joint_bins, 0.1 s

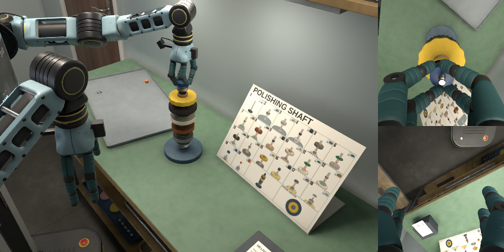R joints 46 81 -18 128 -77 116 136, 339 -334 352, 0 0 -100, 0 100 0, 112, tips 19 -66 131, 19 66 131, -19 66 131, -19 -66 131. L joints 86 -2 -49 33 52 -108 -103, 617 82 308, -1 0 -100, 65 76 0, 3, tips 22 4 128, 19 -15 131, -19 -3 127, -19 11 130. Torso joints 746. Base. Camera 452 -816 812, 16 78 -60, 98 -20 0

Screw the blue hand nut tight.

128 128 128 128 128 128 128 255 128 128 128 128 128 128 128 128 128 128 128 128 128 128 128 128 128 128 128 3 128 128 128 128 127 129 128 127 129 128 129 129 128 128 128 128
